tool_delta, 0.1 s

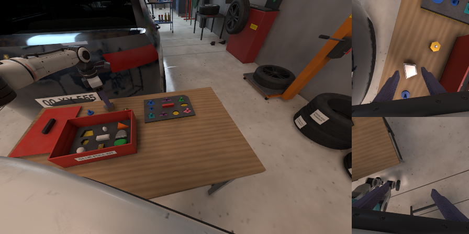R 442 187 65, 0 100 0, 96 0 -29, 128. L -395 461 512, 0 100 1, 61 1 -79, 66. Base. Head 17 49. Camera 520, 0 76 65, 100 0 0

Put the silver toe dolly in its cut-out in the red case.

R500500500 L499501509 B500500500 E499500
